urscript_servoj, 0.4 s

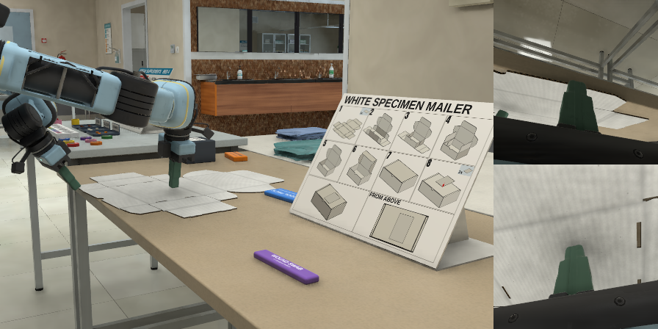R joints 97 13 -82 64 80 -79 46, 592 -46 28, -1 17 -99, 5 -98 -17, 0. L joints 100 25 -114 134 -151 96 -61, 374 89 25, 57 2 -82, -5 100 0, 0. Torso joints 426. Base. Camera -55 -1355 331, 55 82 -17, 83 -56 0
servoj([1.6935, 0.2274, -1.4281, 1.1128, 1.3891, -1.3748, 0.8078]) # right
rq_move(255) # right
servoj([1.7444, 0.4283, -1.9810, 2.3386, -2.6404, 1.6789, -1.0599]) # left
rq_move(255) # left
set_torso([0.426])
set_base([0.000, 0.000, 0.0000])

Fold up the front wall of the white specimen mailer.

servoj([1.6862, 0.2203, -1.4289, 1.0981, 1.3845, -1.3672, 0.8004]) # right
servoj([1.7298, 0.4284, -1.9984, 2.3216, -2.6647, 1.6641, -1.0580]) # left
